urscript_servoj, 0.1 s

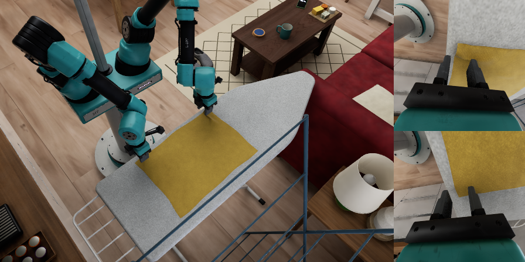R joints -16 34 118 -33 38 -49, 561 -147 923, 2 0 -100, 100 6 2, 36. L joints -11 31 121 -35 37 134, 544 198 923, 2 0 -100, 100 5 2, 36. Camera 1168 -358 2008, -43 35 -83, 63 78 0
servoj([-0.2815, 0.5974, 2.0518, -0.5797, 0.6551, -0.8569]) # right
rq_move(157) # right
servoj([-0.1998, 0.5367, 2.1174, -0.6157, 0.6376, 2.3399]) # left
rq_move(157) # left

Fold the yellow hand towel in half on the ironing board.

servoj([-0.2696, 0.6247, 2.0646, -0.6083, 0.6233, -0.8319]) # right
servoj([-0.1872, 0.5653, 2.1308, -0.6504, 0.6013, 2.3707]) # left
